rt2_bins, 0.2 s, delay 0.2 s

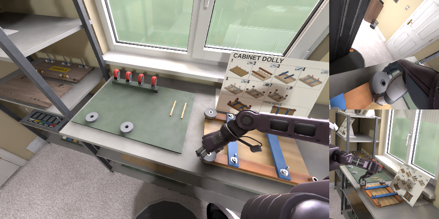R 284 -243 50, 0 0 -100, 0 100 0, 52, tips 13 7 105, 20 71 105, 5 72 105, -9 36 47, -18 35 43. Base. Head -15 49. Camera 125 -23 560, 63 -17 -75, -26 -97 0

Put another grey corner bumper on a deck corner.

0 128 128 128 128 128 128 45 128 122 128 128 133 128 128 134 128 128 128 129 128 128 129 128 128 128 128 128
